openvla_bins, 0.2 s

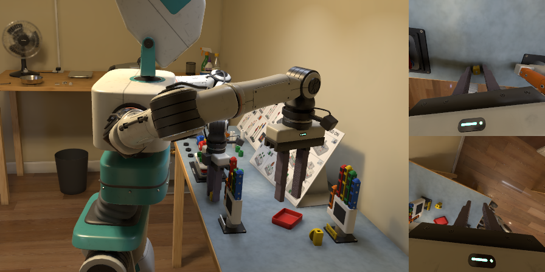R 191 132 993, -5 94 32, -89 10 -44, 36. L 31 207 1518, -5 94 32, 42 31 -85, 36. Base. Camera 1553, 5 -95 -32

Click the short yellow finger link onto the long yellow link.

128 128 128 128 128 128 71 128 128 128 128 128 128 0 128 128 128
